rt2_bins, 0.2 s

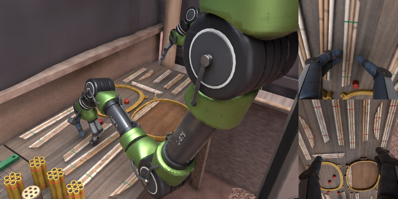R 418 -540 164, 0 0 -100, -99 10 0, 126, tips 0 -75 146, 12 74 147, -12 74 147. L 556 -10 27, 0 1 -100, 99 -11 0, 38, tips 0 28 145, 12 -27 147, -12 -27 146. Base. Camera 52 601 675, 34 -78 -53, -90 -43 5

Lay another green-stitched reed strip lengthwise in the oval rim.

0 128 128 128 128 128 128 0 128 128 128 128 128 128 128 128 128 128 128 123 128 128 128 178 128 128 128 128 128 128 128 128 128 128 128 128
